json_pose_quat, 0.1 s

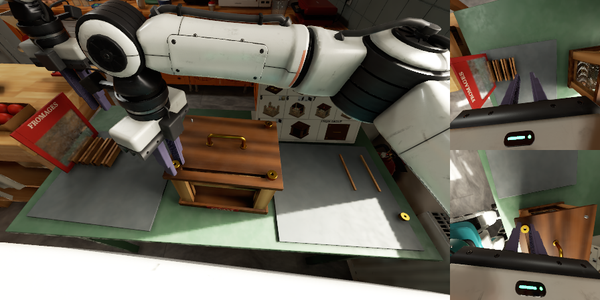R 342 146 211, 0 1 -100, 95 -32 0, 22. L 506 411 237, 0 0 -100, -1 -100 0, 27. Base. Head 6 53. Camera 144 8 544, 60 6 -80, 10 -99 0
{"right": {"position": [0.342, 0.146, 0.211], "rotation": [0.001, -0.814, -0.581, -0.003], "gripper": 0.022}, "left": {"position": [0.506, 0.411, 0.237], "rotation": [0.002, 1.000, -0.004, 0.002], "gripper": 0.027}, "base": [0.000, 0.000, 0.000], "head": [0.100, 0.919]}

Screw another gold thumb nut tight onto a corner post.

{"right": {"position": [0.342, 0.145, 0.211], "rotation": [0.001, -0.844, -0.536, -0.003], "gripper": 0.016}, "head": [0.099, 0.919]}
